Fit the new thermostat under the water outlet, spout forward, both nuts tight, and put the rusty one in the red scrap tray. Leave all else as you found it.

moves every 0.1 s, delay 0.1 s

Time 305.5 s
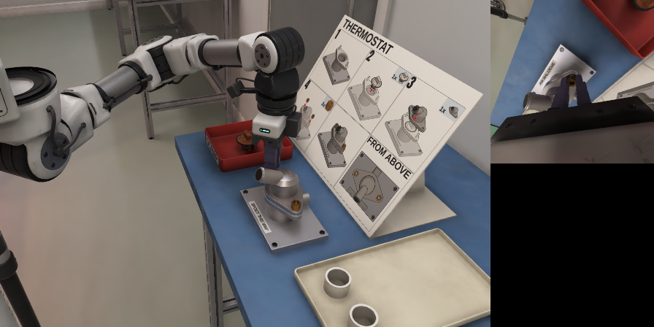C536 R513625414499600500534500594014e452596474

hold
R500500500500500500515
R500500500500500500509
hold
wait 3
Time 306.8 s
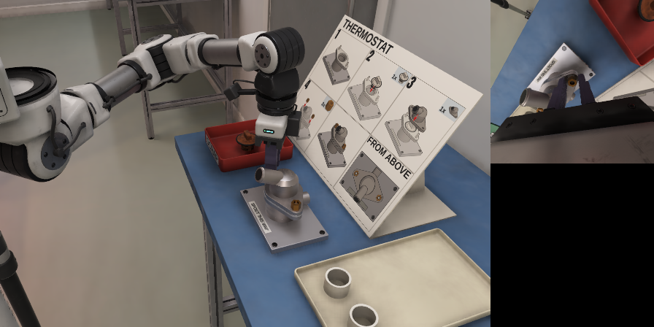C536 R513625414499600500502500600023e451593474

R500500500500438500500
R500500500500438500500
R500500500500439500500
R500500500499439500500
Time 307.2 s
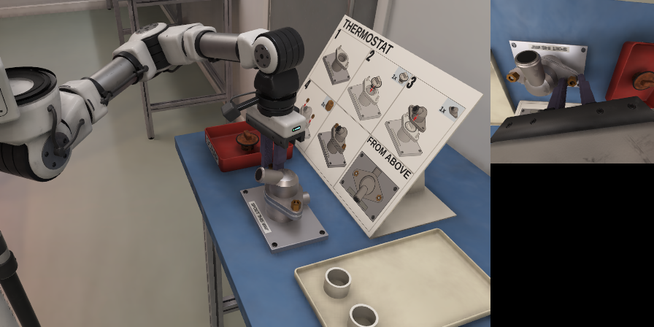C536 R513625414500600500423500564023e449587475

R500499500499439500500
R500499500500438500500
R501500500500438500500
R501500500500439500500
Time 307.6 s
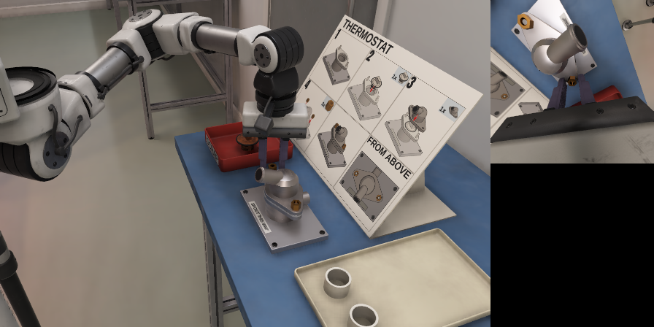C536 R513625414500600499400500491023e447581475

R500500500500439500500
R499500500500439500500
R499500501500450500500
R500500500500473500500
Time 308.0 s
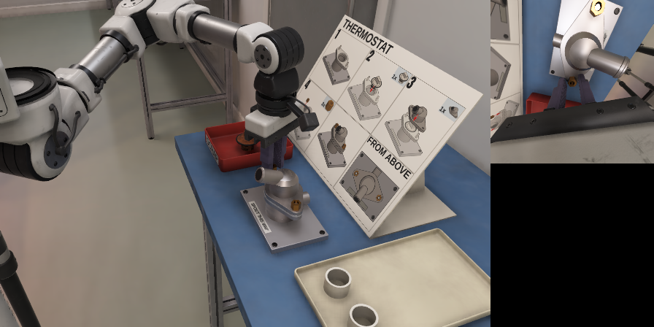C536 R513625414500600500453500412023e444571473

hold
hold
hold
hold
R500500500500500500494
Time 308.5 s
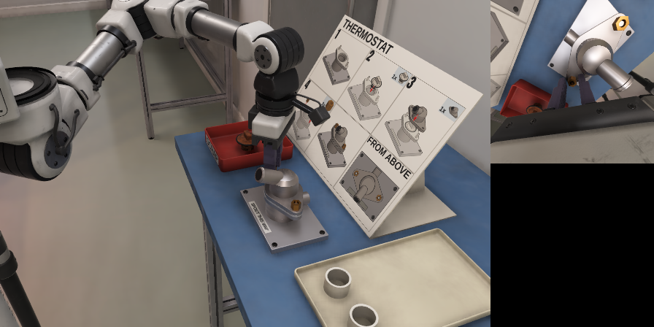C536 R513625414500600500466500406023e444570473

hold
hold
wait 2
R500500500500500500494
hold
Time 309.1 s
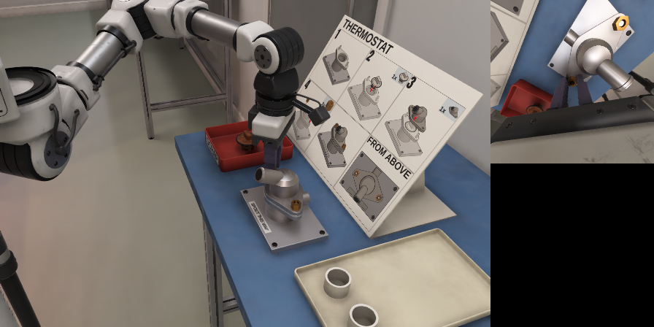C536 R513625414500600500466500406015e444570473

R500500500500500500495
hold
R500500500500500500495
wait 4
R500500500500508500500
R500500500500523500500
R500500500500535500500
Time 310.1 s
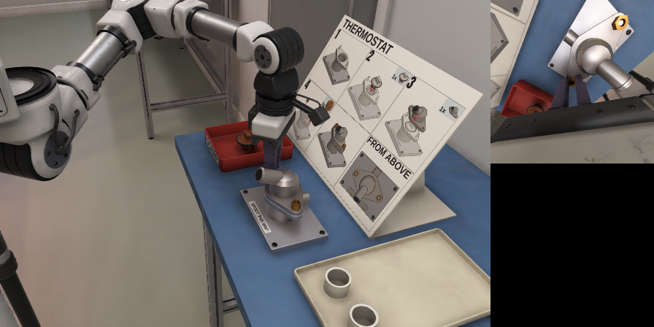C536 R513625414500600500458500409014e445572473

R500500500500540500500
R500500500500541500500
R500500500500541500500
R500500500500541500500
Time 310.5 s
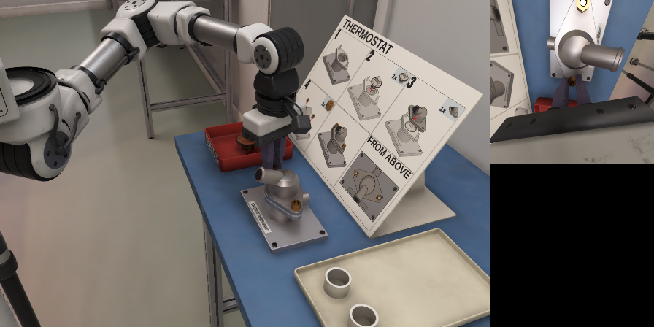C536 R513625414500600500419500441014e446576474

R500500500499541500500
R500500500499541500500
R500500500500540500500
R500500500500540500500
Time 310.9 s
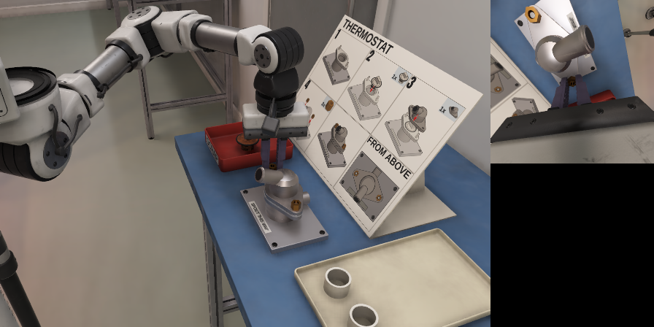C536 R513625414500600499400500498014e447581475

R500500500500541500500
R500500500500541500500
R500500500500541500500
R500500500500541500500
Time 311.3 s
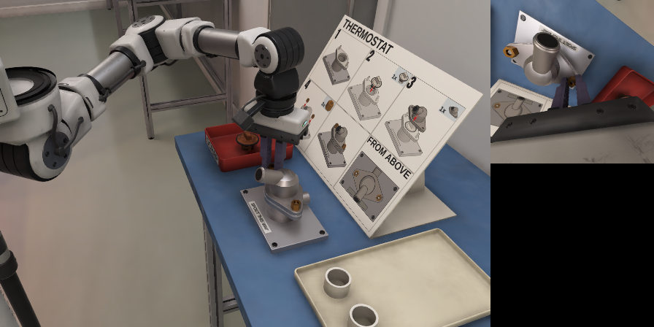C536 R513625414500600499420500560014e449587475

R500500500500541500500
R500500500500540500500
R500500500500540500500
R500500500500541500500
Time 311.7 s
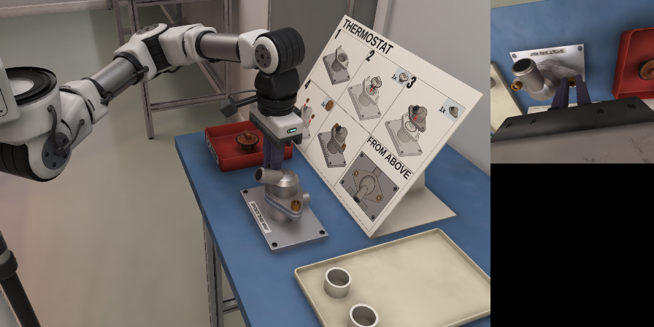C536 R513625414499600500461500592014e450590475

R500500500500541500500
R500500500500541500500
R500500500500533500500
R500500500500518500500
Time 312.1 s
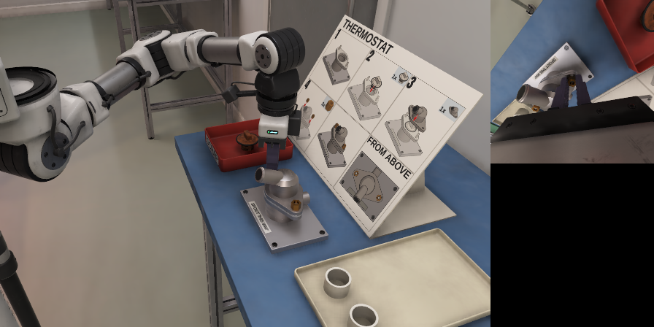C536 R513625414499600500520500598014e452593474

hold
hold
R500500500500500500514
R500500500500500500509
hold
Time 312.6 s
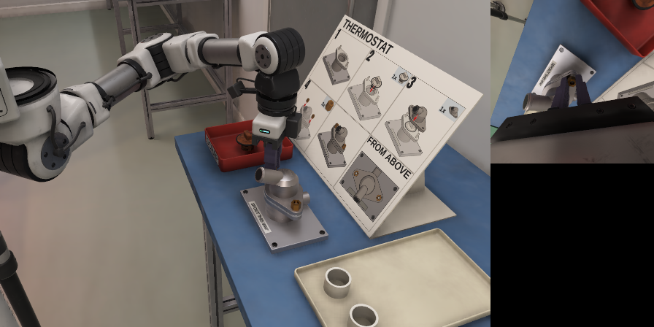C536 R513625414499600500535500594014e452594474

hold
hold
hold
hold
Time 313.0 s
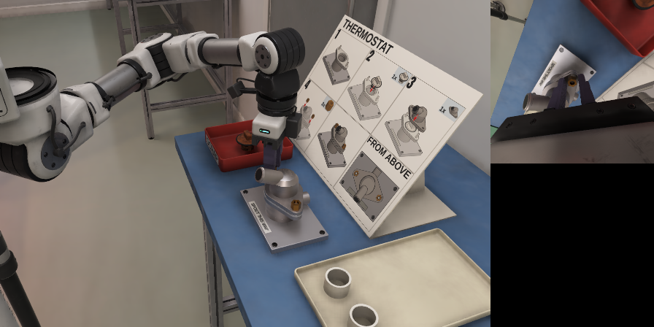C536 R513625414499600500535500594023e452594474

hold
R500500500500489500500
R500500500500465500500
R500500500500447500500
R500500500500440500500
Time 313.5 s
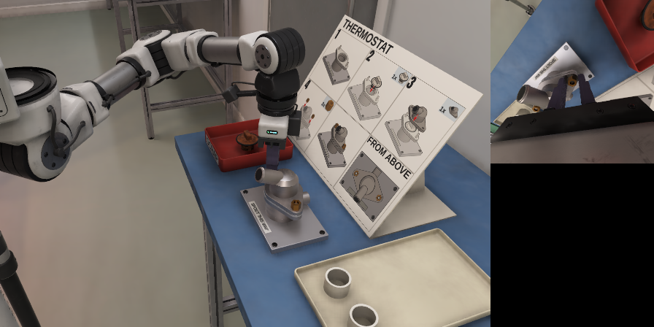C536 R513626414499600500492500600023e451592474

R500500500500439500500
R500500500500438500500
R500500500499438500500
R500500500499439500500
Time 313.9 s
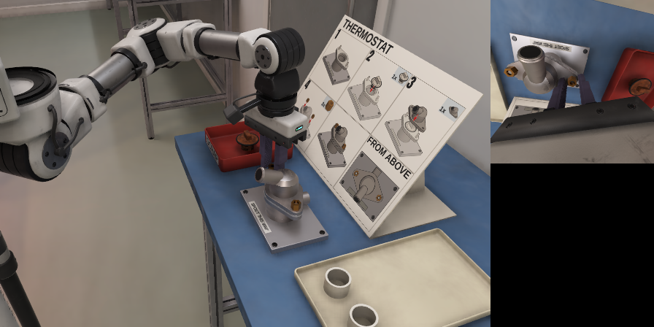C536 R513626414499600500424500565023e449587475

R500500500500439500500
R500500499500439500500
R500499499500438500500
R500500500500438500500
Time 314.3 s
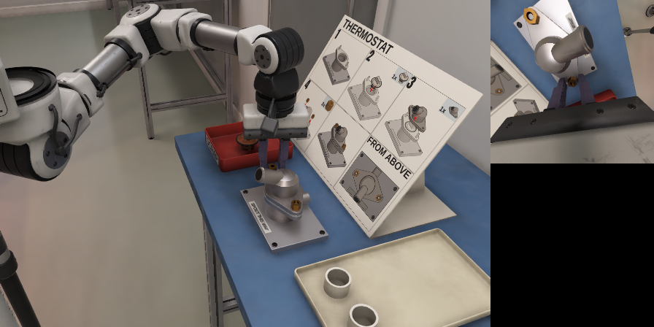C536 R513626413500600499402500481023e447579474

R500500501500439500500
R500500501500439500500
R500499500500450500500
R500500500500473499500
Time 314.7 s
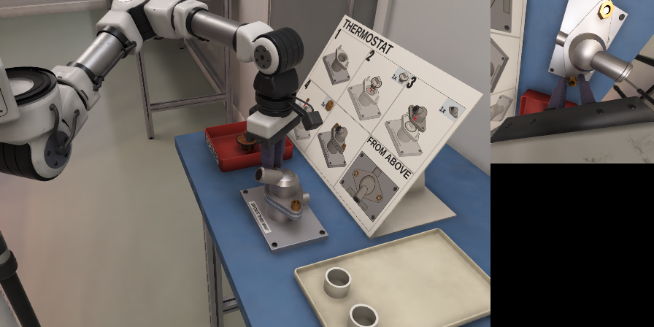C536 R513625414501600500452500412023e444571473

R500500500
hold
hold
hold
R500500500500500500494
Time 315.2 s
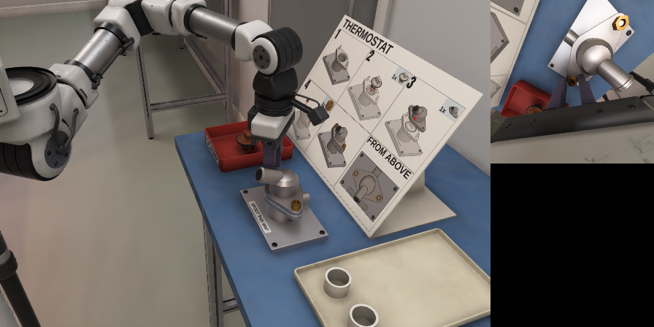C536 R513625414501600500465500406023e443568472

hold
hold
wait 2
R500500500500500500494
hold
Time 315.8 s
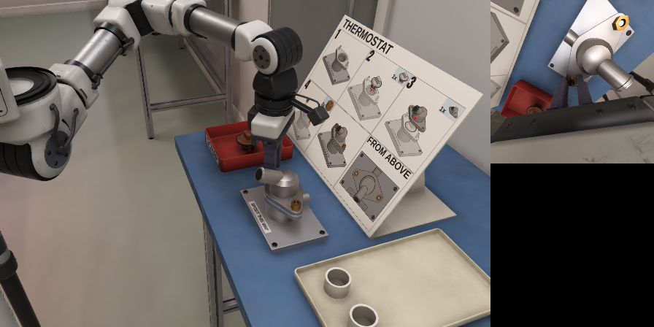C536 R513625414501600500465500406015e443568472

R500500500500500500495
hold
R500500500500500500495
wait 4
R500500500500508500500
R500500500500523500500
R500500500500536500500
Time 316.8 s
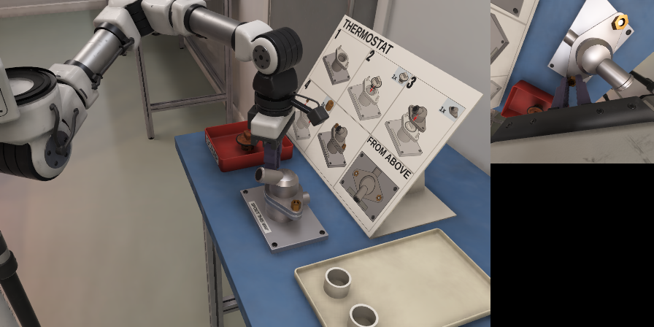C536 R513625414501600500461500408014e443568472

R500500500500540500500
R500500500500541500500
R500500500500541500500
R500500500500541500500
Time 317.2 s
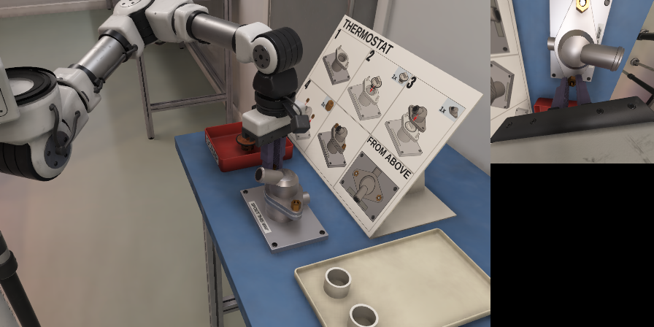C536 R513625414501600499419500442014e445574474

R500500500500540500500
R500500500500540500500
R500500500500541500500
R500500500500541500500
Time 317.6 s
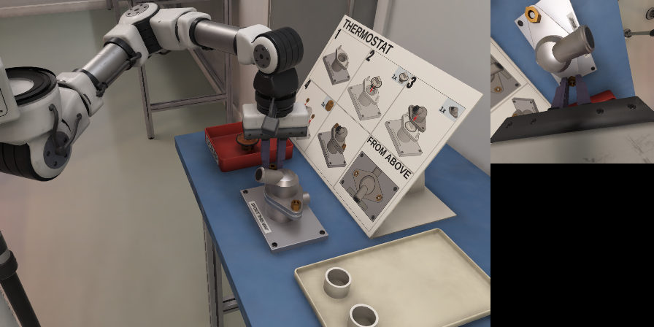C536 R513625414500600499400500498014e446580475

R500500500500541500500
R500500500500541500500
R500500500500541500500
R500500500500540500500
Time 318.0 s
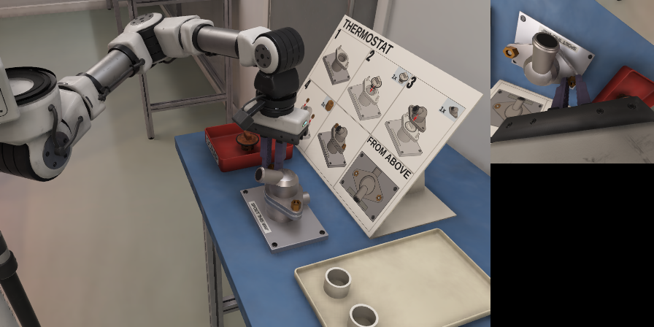C536 R513626414500600499416500555014e448585475

R500500500500540500500
R500500500500541500500
R500500500500541500500
R500500500500541500500
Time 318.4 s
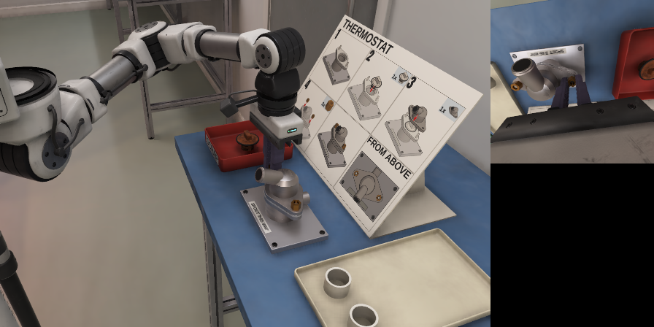C536 R513626414499600499461500592014e450589475

R500500500500541499500
R500500500500541499500
R500500500500533500500
R500500500500517500500
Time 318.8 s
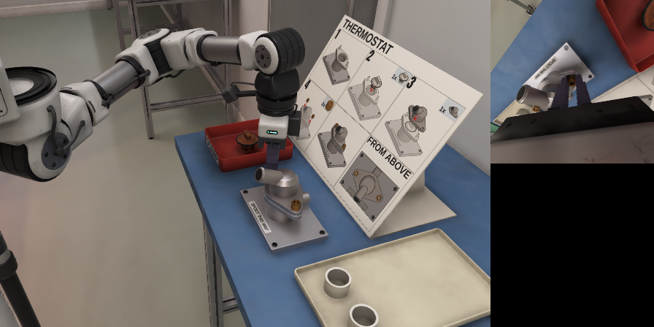C536 R513626414499600500527500596014e452593474

hold
hold
R500500500500500500515
R500500500500500500509
hold
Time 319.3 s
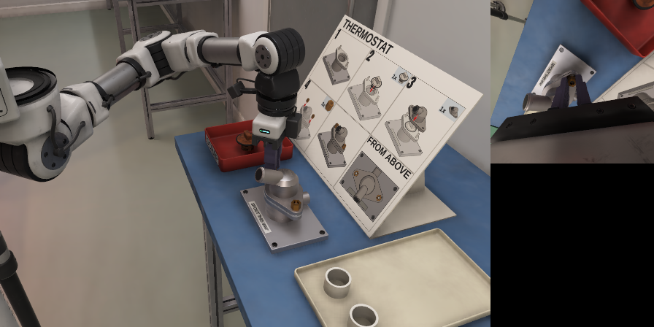C536 R513626414499600500535500594014e452593474

hold
hold
hold
hold
R500500500500489500500
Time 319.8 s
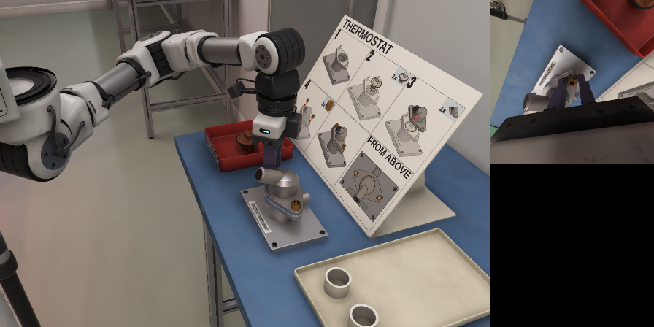C536 R513626414499600500535500594023e452593474

R500500500500465500500
R500500500500447500500
R500500500500440500500
R500500500500439500500
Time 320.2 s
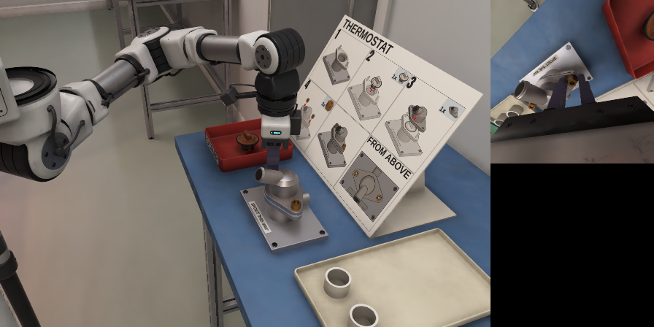C536 R513626414499600500492500600023e451591475

R500500500500438500500
R500499499499438500500
R500499500500439500500
R500500500500439500500
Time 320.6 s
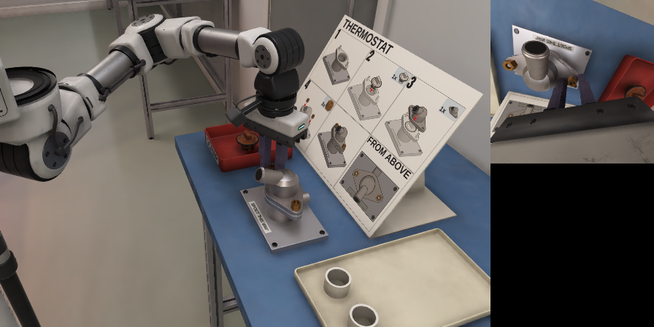C536 R513626413500600499417500556023e448584475

R500500500500439500500
R500500500500438500500
R500500500500438500500
R500500500500439499500
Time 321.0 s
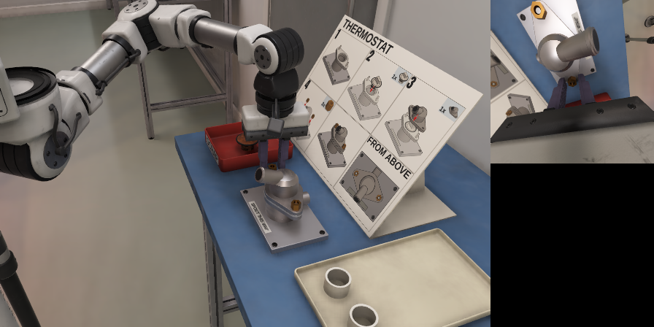C536 R513626414500600500405500470023e446576474

R500500501500439499500
R500500500499450500500
R500500500499473500500
hold
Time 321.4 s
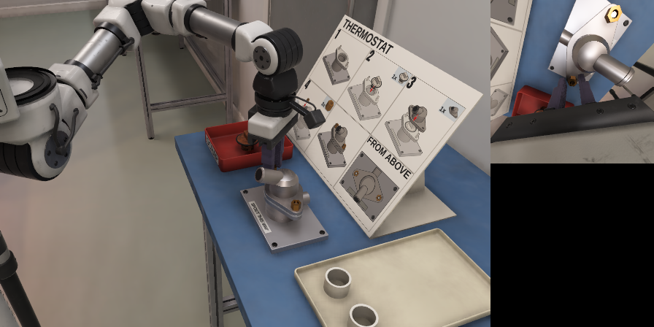C536 R513626414501600500459500409023e443567472

hold
hold
hold
R500500500500500500494
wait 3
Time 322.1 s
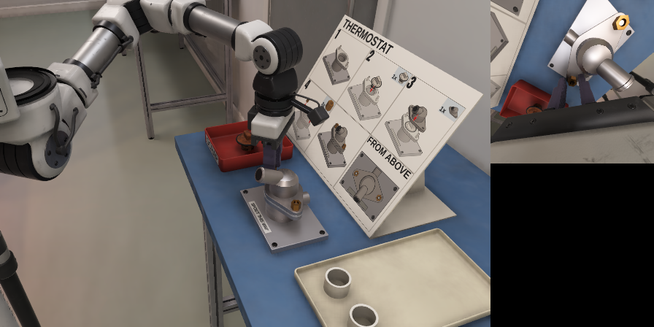C536 R513626414501600500465500406023e443567472

R500500500500500500494
hold
R501500500500500500495
hold
R500500500500500500495
hold
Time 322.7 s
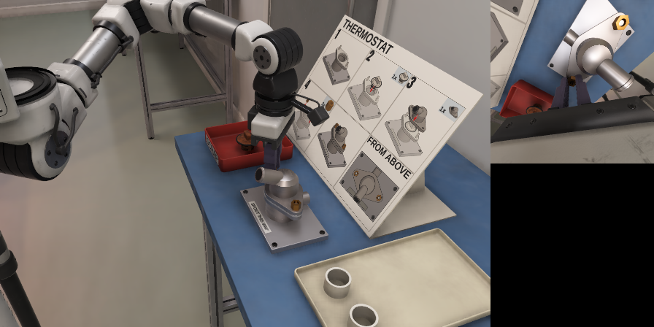C536 R513626414501600500465500406014e443567472

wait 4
R501500500500508500500
R501500500500523500500
R501500500500536500500
R500500500500541500500
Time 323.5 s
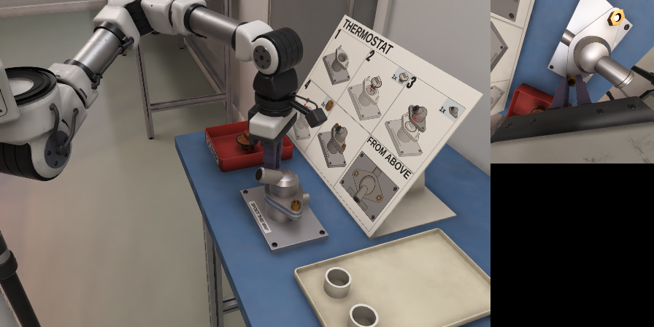C536 R513626414501600499446500416014e444570473

R500500500500541500500
R500500500500541500500
R500500500500541500500
R500500500500541500500
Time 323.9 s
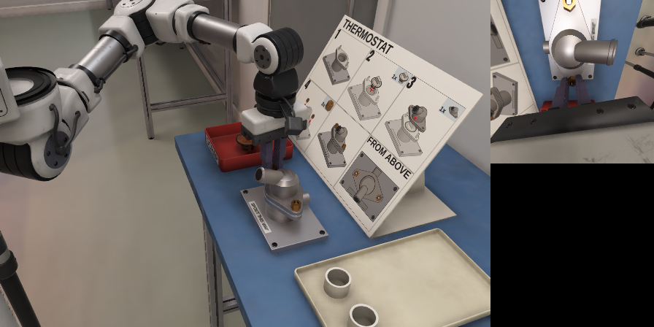C536 R513626414500600499411500455014e445574474

R500500500500540500500
R500500500500540500500
R500500500500541500500
R500500500500541500500
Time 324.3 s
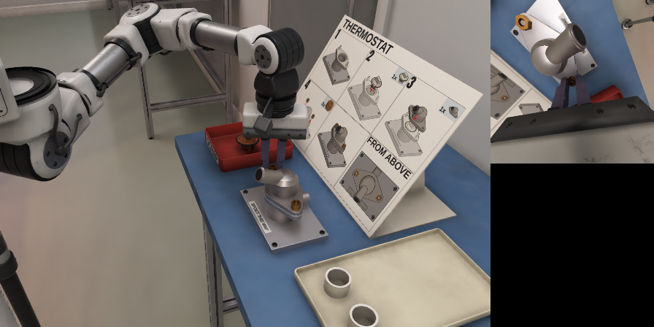C536 R513626414500600499401500512014e447580474

R500500500500541500500
R500500500500541500500
R500500500500541500500
R500500500500540500500
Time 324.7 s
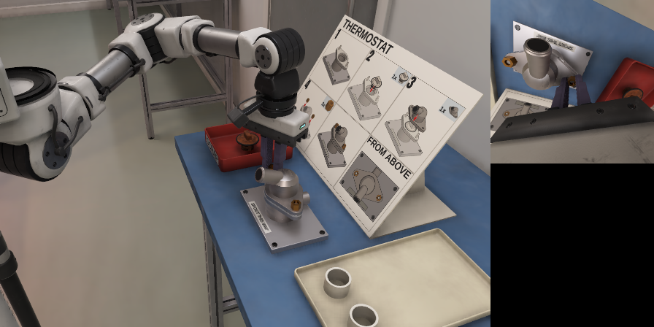C536 R513626414499600499425500567014e448585475

R500500500500540500500
R500500500500541500500
R500500500500541500500
R500500500500541500500
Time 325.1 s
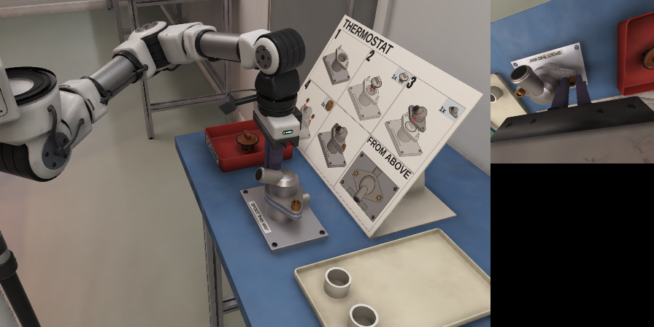C536 R513626414499600500475500597014e450589475

R500500500500541500500
R500500500500533500500
R500500500500517500500
R500500500500505500500
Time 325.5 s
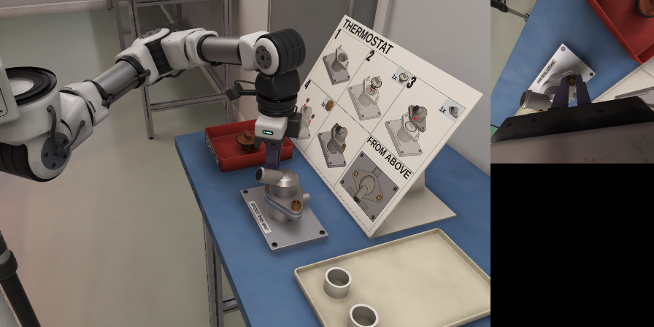C536 R513626414499600500531500595014e451592474

hold
hold
R500500500500500500515
R500500500500500500509
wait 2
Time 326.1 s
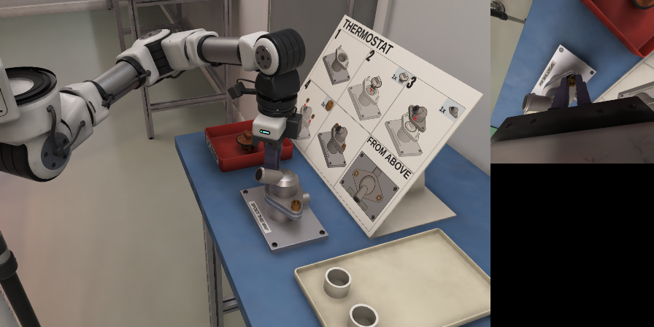C536 R513626414499600500535500594016e451593474

hold
hold
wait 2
R500500500500489500500
R500500500500465500500
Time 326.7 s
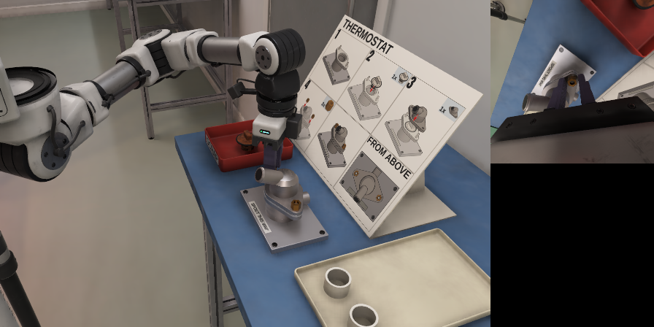C536 R513626414499600500534500594023e451593474

R500500500500446500500
R500500500500440500500
R500500500500439500500
R499500500500439500500
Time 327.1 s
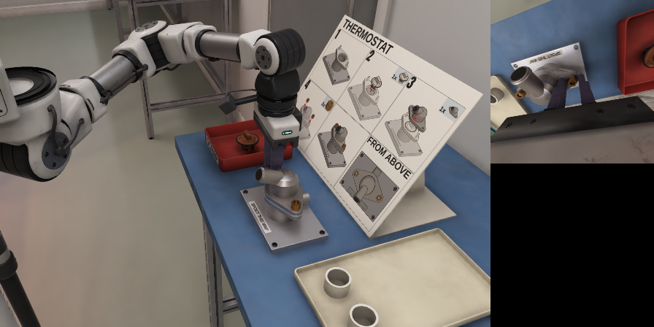C536 R513626414499600500460500592023e450588475

R500500499499438500500
R500500500499438500500
R500499500500439500500
R500500500500439500500
